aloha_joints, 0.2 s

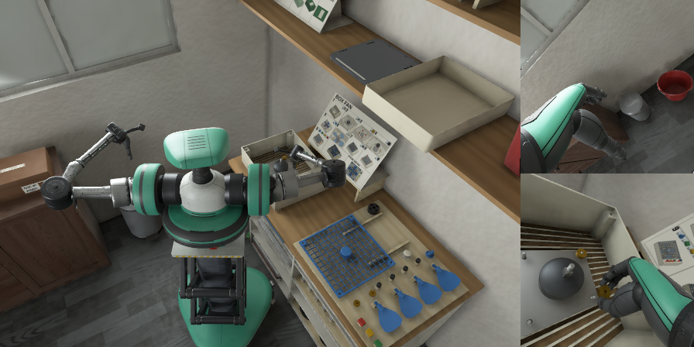R joints 91 75 -115 104 42 -43 72, 505 -390 848, 1 0 -100, 96 -29 1, 18, tips 15 30 124, 24 63 126, 6 63 125, -10 43 56, -22 41 51. L joints 65 113 -49 136 77 -69 58, 366 405 1095, 0 0 -100, -91 -42 0, 96, tips 15 12 123, 21 -106 124, 4 -106 125, -13 -107 122, -28 -104 102. Torso joints 290. Base. Camera -839 -221 2271, 67 1 -74, 1 -100 -1
[1.134, 1.979, -0.852, 2.377, 1.342, -1.209, 1.007, 1.00, 0.015, 0.012, 0.123, 0.021, -0.106, 0.124, 0.004, -0.106, 0.125, -0.013, -0.107, 0.122, -0.028, -0.104, 0.102, 1.593, 1.312, -1.999, 1.807, 0.732, -0.757, 1.261, 0.19, 0.015, 0.030, 0.124, 0.024, 0.063, 0.126, 0.006, 0.063, 0.125, -0.010, 0.043, 0.056, -0.022, 0.041, 0.051, 0.290, 0.000, 0.000, 0.000]

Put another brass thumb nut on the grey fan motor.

[1.134, 1.981, -0.853, 2.377, 1.343, -1.208, 1.006, 1.00, 0.015, 0.012, 0.123, 0.021, -0.106, 0.124, 0.004, -0.106, 0.125, -0.013, -0.107, 0.122, -0.028, -0.104, 0.102, 1.559, 1.298, -2.002, 1.787, 0.688, -0.731, 1.303, 0.03, 0.017, 0.043, 0.120, 0.023, 0.055, 0.123, 0.006, 0.058, 0.123, -0.010, 0.043, 0.056, -0.021, 0.041, 0.051, 0.290, 0.000, 0.000, 0.000]
